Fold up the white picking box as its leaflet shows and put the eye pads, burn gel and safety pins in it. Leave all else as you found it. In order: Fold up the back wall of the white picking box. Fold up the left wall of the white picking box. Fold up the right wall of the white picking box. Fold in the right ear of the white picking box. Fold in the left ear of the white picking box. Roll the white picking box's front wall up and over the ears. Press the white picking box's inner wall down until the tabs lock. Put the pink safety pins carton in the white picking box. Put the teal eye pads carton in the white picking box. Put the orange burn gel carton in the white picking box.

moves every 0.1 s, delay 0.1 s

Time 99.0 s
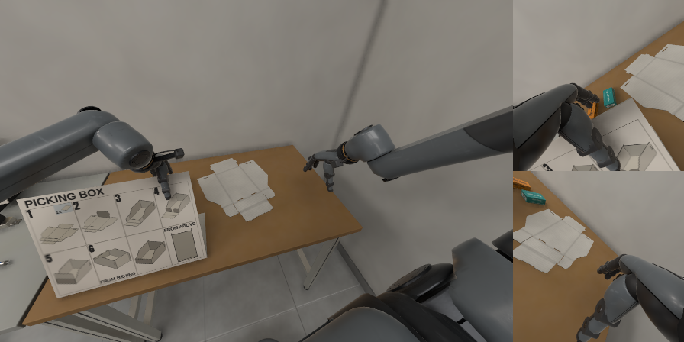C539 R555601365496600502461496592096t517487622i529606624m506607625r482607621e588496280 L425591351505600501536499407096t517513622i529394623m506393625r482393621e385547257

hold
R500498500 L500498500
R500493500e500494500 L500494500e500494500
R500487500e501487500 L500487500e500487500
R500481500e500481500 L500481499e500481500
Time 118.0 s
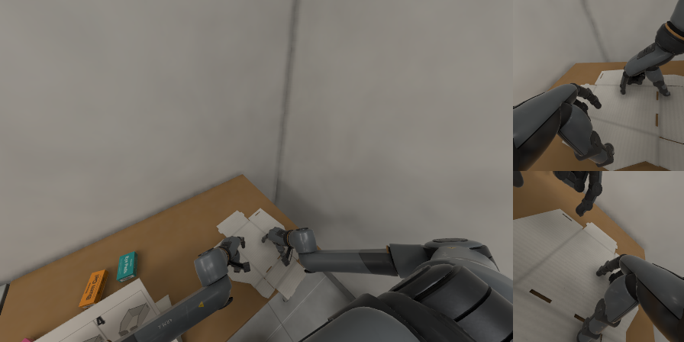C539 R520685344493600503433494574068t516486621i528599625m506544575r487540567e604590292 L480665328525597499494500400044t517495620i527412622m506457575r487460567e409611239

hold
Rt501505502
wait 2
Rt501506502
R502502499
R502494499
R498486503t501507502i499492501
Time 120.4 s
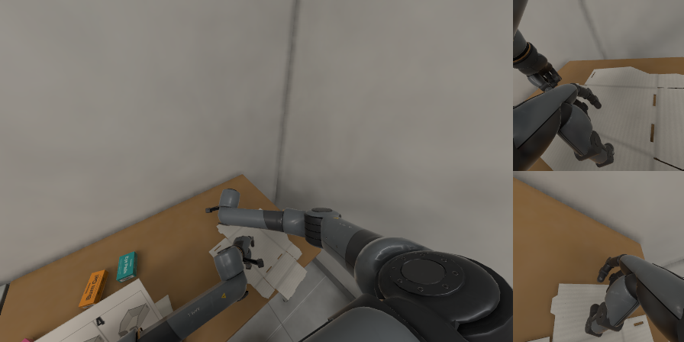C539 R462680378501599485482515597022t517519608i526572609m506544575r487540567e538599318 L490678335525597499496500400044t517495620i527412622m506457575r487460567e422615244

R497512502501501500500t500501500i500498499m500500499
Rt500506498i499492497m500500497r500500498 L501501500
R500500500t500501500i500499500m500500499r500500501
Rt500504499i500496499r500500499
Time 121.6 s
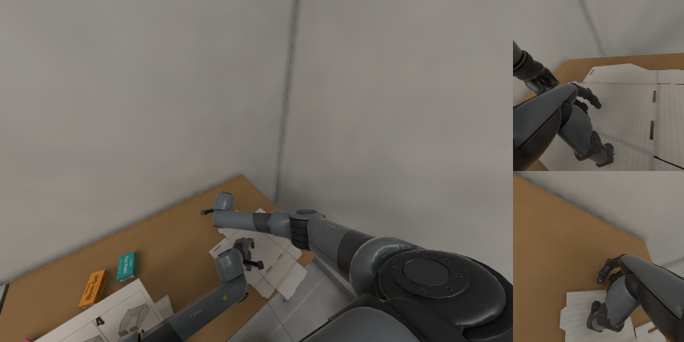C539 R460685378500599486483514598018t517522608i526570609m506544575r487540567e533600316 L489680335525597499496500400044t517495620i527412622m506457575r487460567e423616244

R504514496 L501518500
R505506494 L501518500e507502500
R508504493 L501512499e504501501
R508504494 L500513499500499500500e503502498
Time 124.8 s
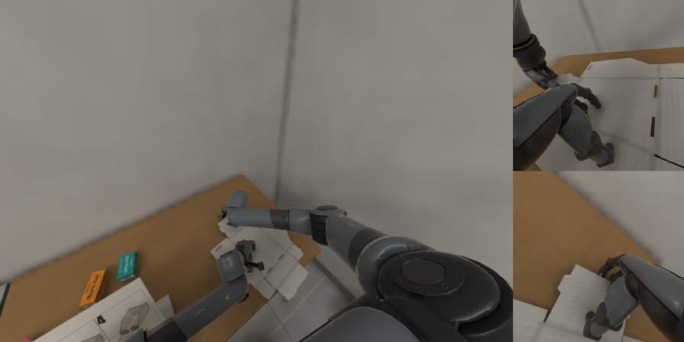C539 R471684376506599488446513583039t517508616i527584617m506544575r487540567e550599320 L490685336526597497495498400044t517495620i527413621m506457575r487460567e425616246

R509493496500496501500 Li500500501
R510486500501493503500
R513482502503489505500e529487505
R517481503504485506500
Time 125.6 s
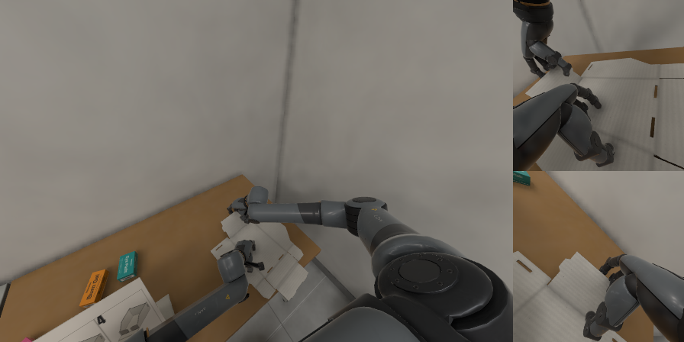C539 R483672375496600498420498561039t517508616i527585617m506544575r487540567e572590322 L491685336526597497495498400044t517495621i527413622m506457575r487460567e425616246

R512496502503490504500
R512497501502490504500
R511499502502489504500i500498500 Lt499498501
R511501502502489504500
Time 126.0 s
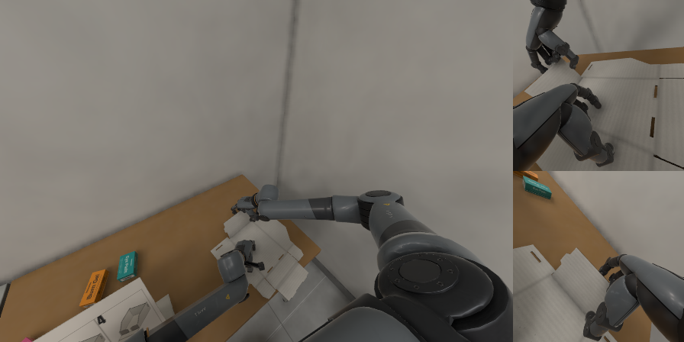C539 R488670375490599501412490547039t517508616i527585617m506544575r487540567e578584322 L491685336526597497495498400044t517494621i527412622m506457575r487460567e425616246

R511500502502490504500
R512500502502491504500 Lt499499500
R513499497i500497500
R512498493500498500500 Lt499499499
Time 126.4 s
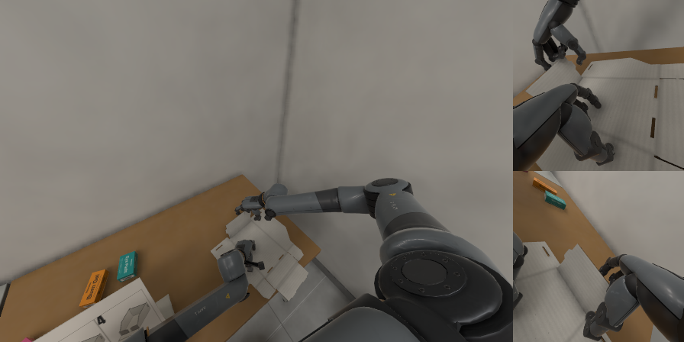C539 R493670374484599503408484535039t517508616i527584617m506544575r487540567e581577324 L491685336526597497495498400044t517495621i527412622m506457575r487460567e425616246

R507501495
R502504500 Li500501500
R500511502 L497512500i500501500
R500516502i500499500
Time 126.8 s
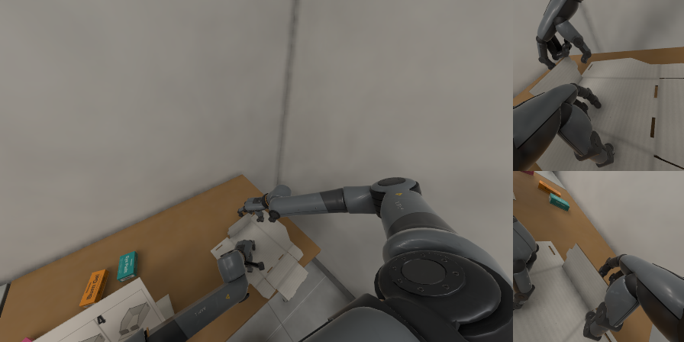C539 R494671373484599503408484535038t517508616i527583617m506544574r487540567e582577323 L491685336525597497495498400045t517495620i527412622m506457575r487460567e425616246

R501513501
Ri500501500 Lt498499500
R502513500i500502500 Li500501500
Rm500500503
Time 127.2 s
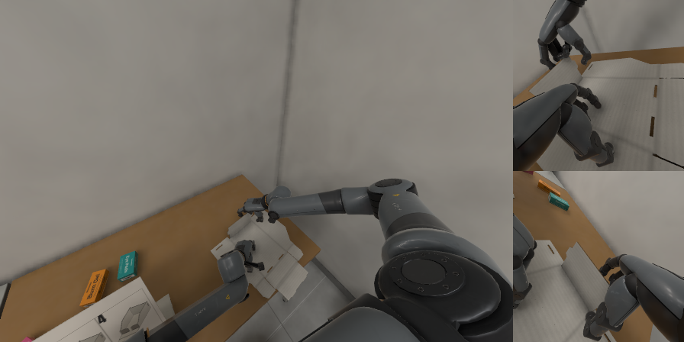C539 R493671374483598505408483534039t517508616i527583617m506544572r487540567e581577324 L490685336525597498496499400043t517494620i527412622m506457575r487460567e425616247

hold
hold
Rm500500504 L496501502t498503504i500497504
L494491501t499503504
Rm500500505 L486484497i500497503
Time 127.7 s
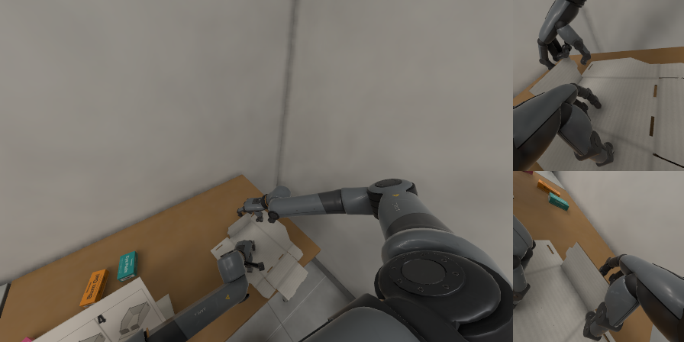C539 R493671374483598505408482534039t517508616i527584617m506544573r487540567e581577323 L489684335525597498496499400046t516496622i528410624m506457575r487460567e423616245

L478483491501497501500t501500499i500504496
Rm500499505 L476490493498487503500t501497496i500501499e490501488
R504513497 L478495499496477505500t501495493i500502497
L480498505495473506500t501496493i500504493
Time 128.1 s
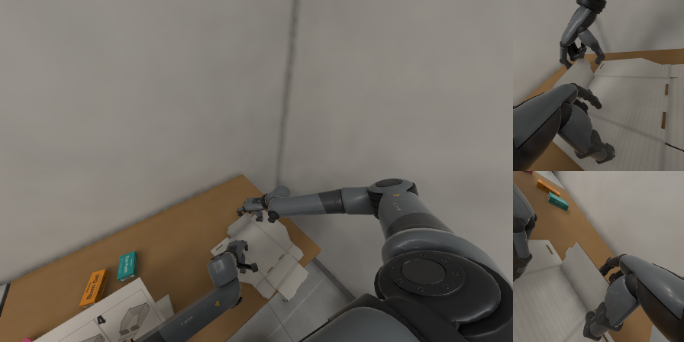C539 R494670374483598505408483534039t517508616i527584617m506544575r487540567e582577324 L481677332522597500510498400045t516495621i527411624m506457575r487460567e420617240

L482501506494472506500t501496493i500505493
L481502506494472507500t500496493i500504493
L481502504494472507500t500495493i500504493e523502511
Rm500499503 L484502503494472505500t500495494i500505493
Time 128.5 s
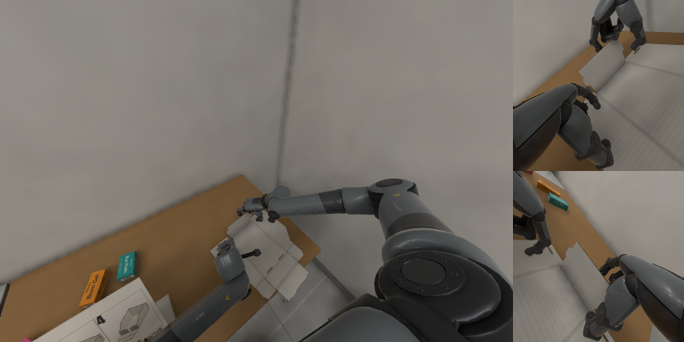C539 R493670374483598505408482534039t517508616i527584617m506544575r487540567e582577323 L472677331513599500550493414035t517489612i527418615m506457575r487460567e429619242

L486502502495472503500t500495497i500505495
L487503499497471500500i500505498
L488503497498471498500t500495499i500505498m500500499r500500498
L489505496498471497500t500498500i500502500m500499500r500500499
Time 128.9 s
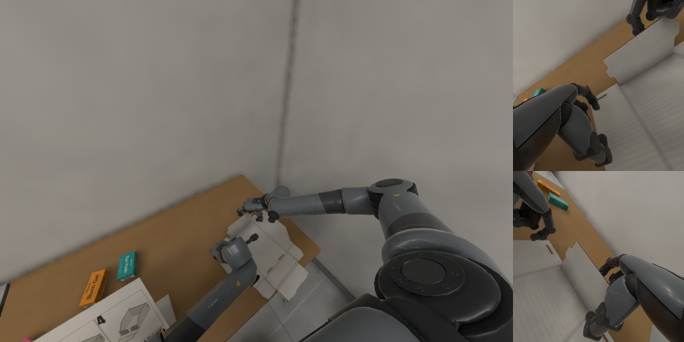C539 R493671374483598505408482534038t517508616i527584617m506543575r487540567e582577323 L466678329512599499582490443027t517483608i527424609m506457575r487460567e439621243

L490506495498471497500t500496499i500504499m500500499e517501502
L491506495498471497500t500489498i499511497m500500498r500500498e513500504
Rm500500502 L491506495498473497500t500497500i500503500m500500501r500500501e507498506
L493509496498479498500t500497500i500503500m500500499r500499500e503497506
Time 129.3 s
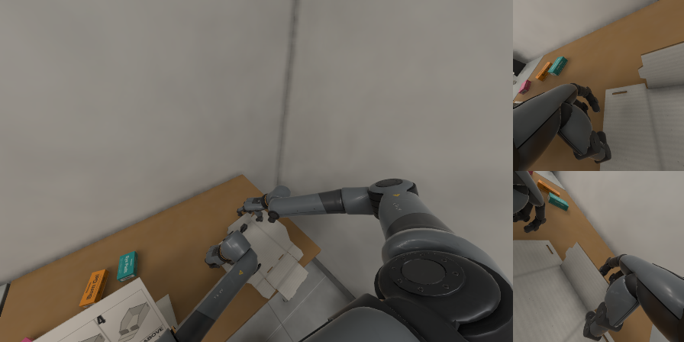C539 R493670374483598505408482534038t517508616i527584617m506543575r487540567e582577323 L463679325517598504597484484015t517475607i526432607m506456573r487460565e444620245

L495512498499485499500t500503501i500496502m500500501r500500502e501497506
Rm500500503 L498509500499492499500i500498501e500499504
Lm500500501e500500501
hold
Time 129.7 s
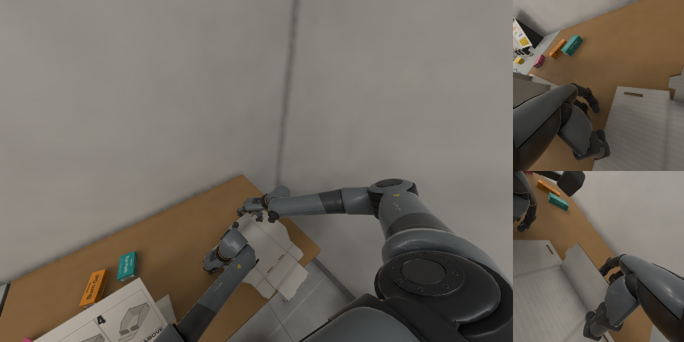C539 R493670374483598505408482534038t517508616i527584617m506543574r487540567e582577323 L462683323518598506598482503018t517477607i526430609m506456574r487460567e445620246

hold
L500501502500500500500
Rm500501503
L500507503e498498503
L501516504e496496507
Rm500500503 L502517505e496495510
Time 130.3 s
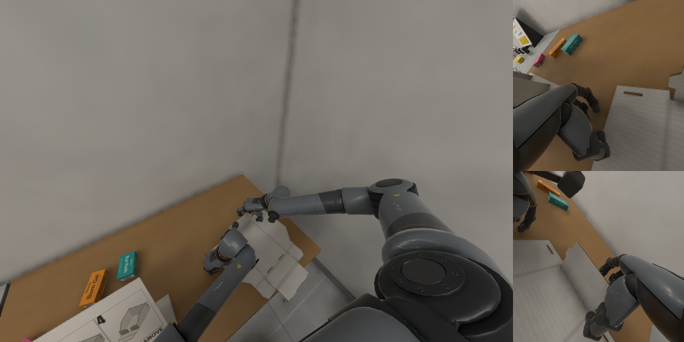C539 R493671374483598505408482534039t517508616i527584617m506544574r487540567e582577323 L462686323518598506598482503018t517478608i526430609m506456575r487460567e444619248

L504509507e498495510
L506505507e501496509
Rm500499503 L507504507e502496509
L506503506e500496507
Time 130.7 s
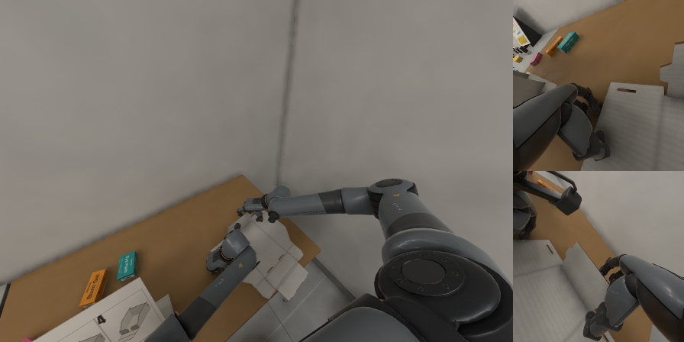C539 R494671374483598505408482534039t517508616i527584617m506544574r487540567e582577324 L464688325517598506598483503018t517478608i526430607m506456575r487460567e443617252

L506501506i500499502e498497506
L505500506e496497505
L504499506i500502502e496497504
L503497506e496498503
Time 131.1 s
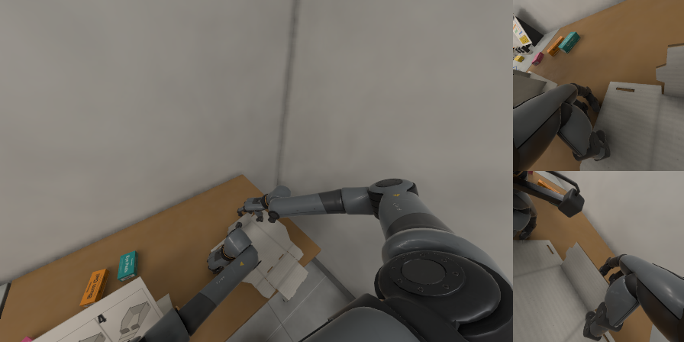C539 R494671374483598505408483534038t517508616i527584617m506543574r487540567e582577324 L465687326517598506598482504020t517478608i526426609m506456575r487460567e442616254

L503494505i500504500e497499502
L504489506i500505499
Rm500501504 L505484508i499506498
L507481510i499507497
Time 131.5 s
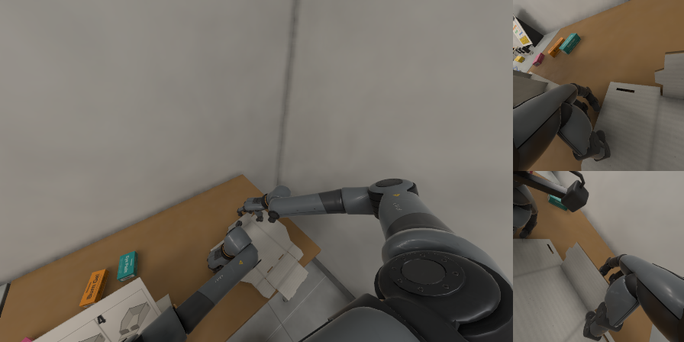C539 R494671374483598505408483534038t517508616i527584617m506543574r487540567e582577323 L465682326518598506598482504020t517478608i526426611m506456575r487460567e441616254

L509479512i499508497
L512479513i499508496e502493511
L512482512i500502499e500490515
Rm500501504 L504488504t500506500i501492501e494495508
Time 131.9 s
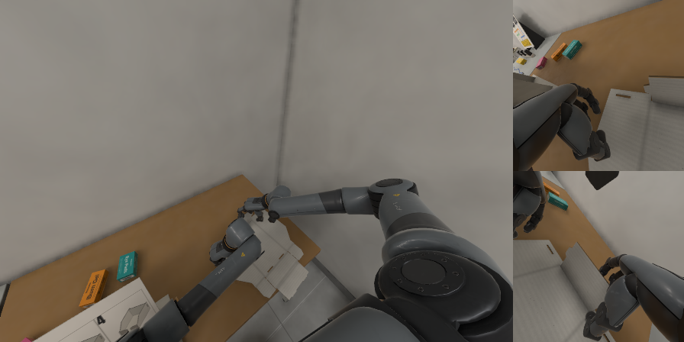C539 R493671374483598505408482534039t517508616i527584617m506544574r487540567e581577323 L469675329518598506598482503017t517478608i526433608m506456575r487460567e441613258

R501513497m500500504 L491495491t500507500i501490501e486504493
L485505484t500504500i501494501e484508484
L488517486t500506504i501493504e490507485
L495523491t500507507i501492508e497505491
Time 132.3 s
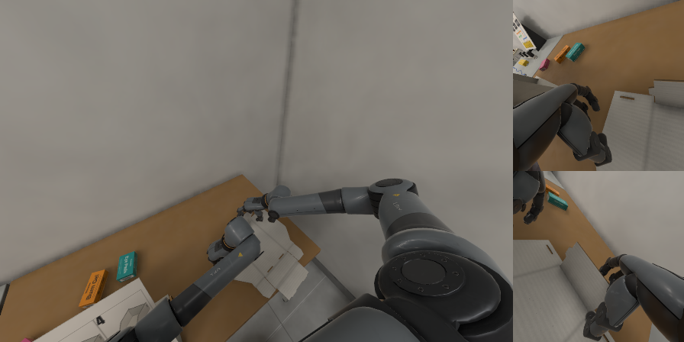C539 R494671375483598505408482534039t517508616i527584617m506544575r487540567e582577323 L466674325518598506598482503027t517483608i527424609m506456575r487460567e436615254

L501522498
L503516502t500504504
Lt500502502i500499501
L499502502
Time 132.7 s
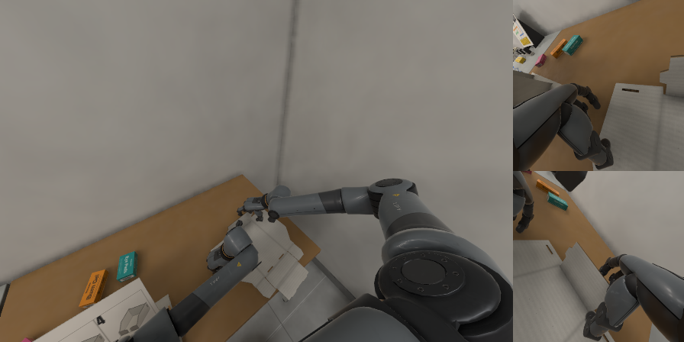C539 R493671374483598505408482534039t517508616i527584617m506543575r487540567e581577323 L466682323518598506598482503038t517491615i527416617m506456575r487460567e437616253

L499501502
R503513496
hold
R502513496
hold
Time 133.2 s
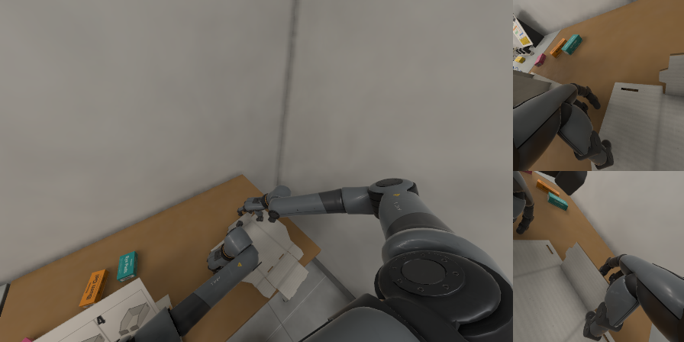C539 R494671374483598505408482534039t517508616i527584617m506543575r487540567e582577323 L466682323518598506598482503039t517491616i527416617m506456575r487460567e437616253

L500501502
L500502503
hold
hold
hold
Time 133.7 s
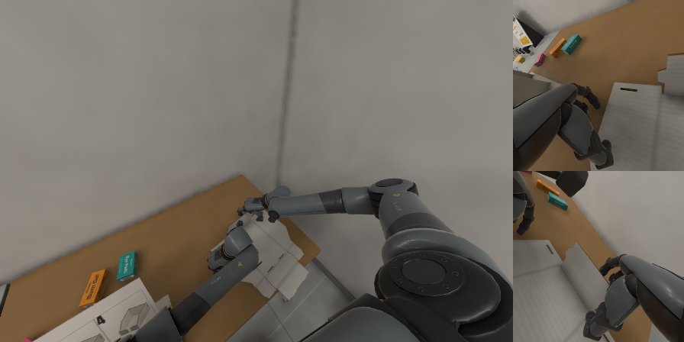C539 R494671374483598505408482534039t517508616i527584617m506543575r487540567e582577323 L466682324518598506598482503039t517491616i527416617m506456575r487460567e437615253

R502514496 L496503502t500495493i500505493
R501515496 L493505502t500492492i499508492
L492506501t500488493i499511493
L492507501t500498500i500502500r500500499
L495512502t501488497i499511496m500500498r500500497
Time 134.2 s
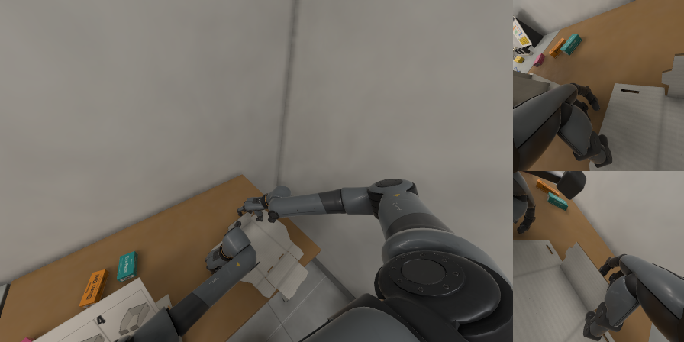C539 R493671375483598505408482534039t517508616i527584617m506543574r487540567e581577323 L464684324518598506598482503024t517482608i526426609m506456575r487460567e436616253

L500516503t500497499i500504499m500500501r500500499
L504512505t500492497i499509496m500500499
L506505507t500504500i500498501m500500501r500500502
L507505508t500501500i500501501r500500501
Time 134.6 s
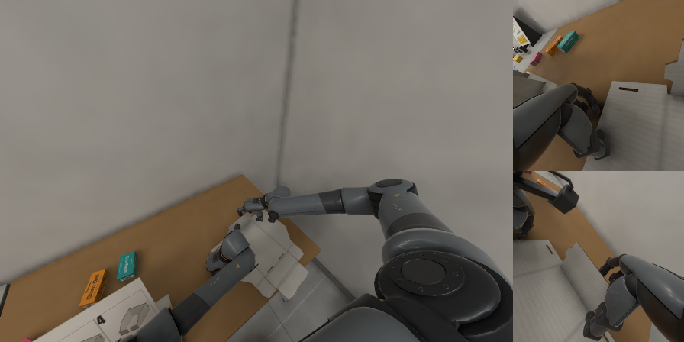C539 R493671375483598505408482534039t517508616i527584617m506543574r487540567e581577324 L464688325517598506598482503015t517475606i526433607m506456574r487460566e439615255

L507504509t500503501i500497502
Rm500501504 L506502510i500498503
L505500509
R500515498 L503499508
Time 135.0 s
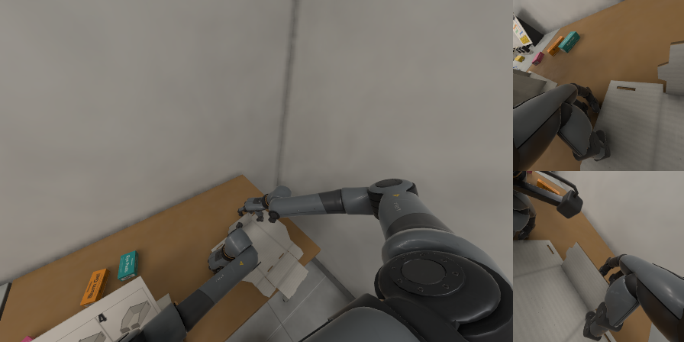C539 R494671375483598505408482535038t517508616i527584617m506543574r487540567e581578324 L465687327517598506598483504019t517478607i526428608m506456575r487460567e440615257

L502497507
L503494507i500502501
L503490506i500504500
L505487507
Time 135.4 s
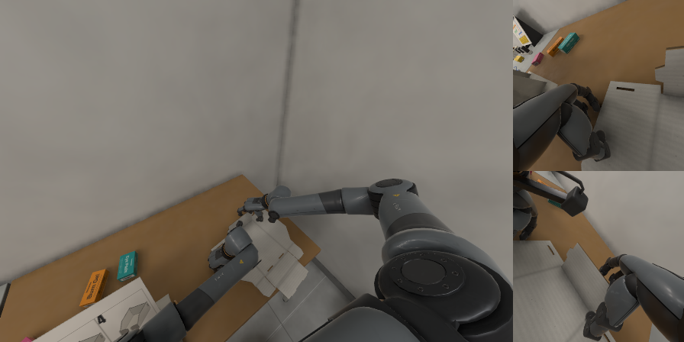C539 R494671375483598505408482534039t517508616i527584617m506543574r487540567e582577323 L466684326518598506598482504021t517478607i526425611m506456575r487460567e440615256

Rm500501505 L507484508i499507498
L509482510i499508497e500495508
L511481513i499509496
L513481515i499510496
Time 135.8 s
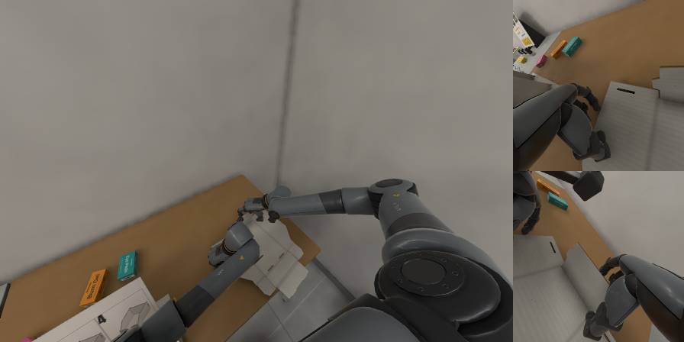C539 R494671375483598505408482535039t517508616i527584617m506543574r487540567e582577324 L467678328517598506598482504021t517478607i526425611m506456575r487460567e440613258

L513483515t500507500i500502496e503492512
L499490502i501494499e491498503
Rm500501505 L486498489t500501500i500495501e482506489
R500515495 L484510484t500503502i501493503e485508485
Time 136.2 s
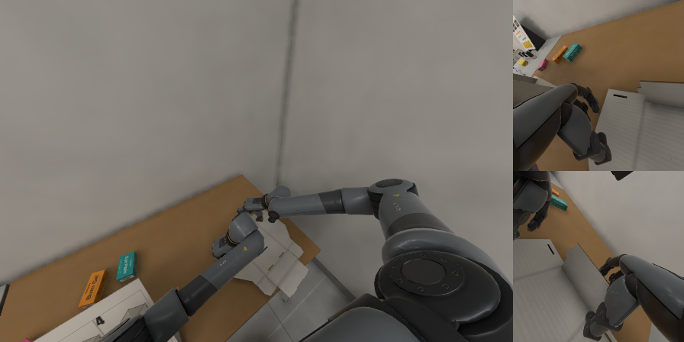C539 R493671374482598505408482534039t517508616i527584617m506544575r487540567e581577323 L468672329518598506598482503026t517484608i526427608m506456575r487460567e436613257

L490519487t500507507i501490509
L498523495
L503522501
L503513502t500502502
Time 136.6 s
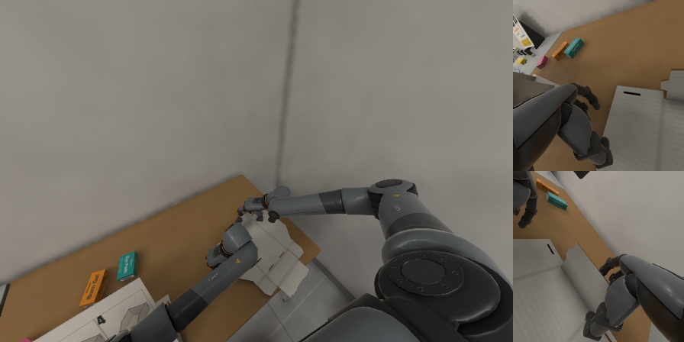C539 R493671375483598505408482535039t517508616i527584617m506544575r487540567e581578323 L466680324518598506598482503037t517490614i527416616m506456575r487460567e436615255

hold
hold
L498501502
R501515495
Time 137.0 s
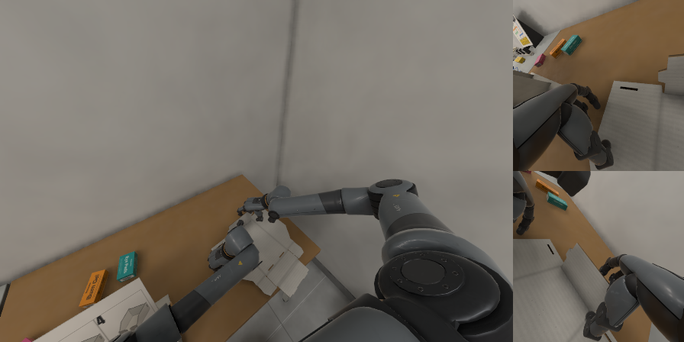C539 R493671375483598505408482535039t517508616i527584617m506544574r487540567e581578323 L467682324518598506598482503038t517491615i527416617m506456575r487460567e437615255

hold
L500504503500499500500
R501515495 L502509504
L503510504500499500500
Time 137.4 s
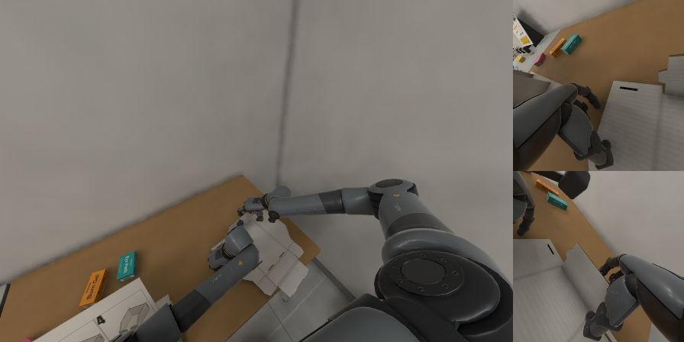C539 R494671375483598505408482535039t517508616i527584617m506544575r487540567e582577323 L467683325518598506598482504038t517491615i527416617m506456575r487460567e438615255

L502507504
L502504505
Rm500500504 L503504506
L505503507
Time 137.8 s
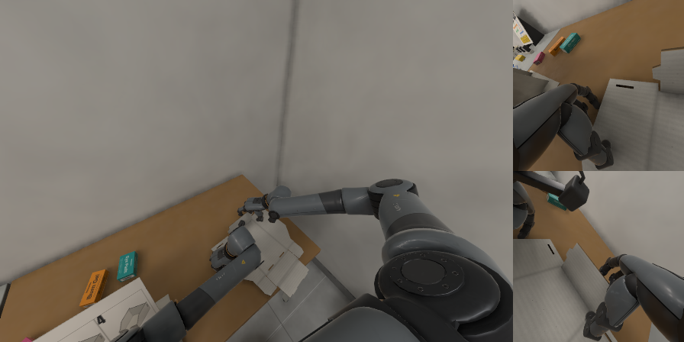C539 R494671375483598505408482535039t517508616i527584617m506544575r487540567e581577323 L468685327517598507598482504038t517491615i527416616m506456575r487460567e440614257

L506501508
L505499508
L505496509e499495508
Rm500501505 L506490510i500504500e495492511
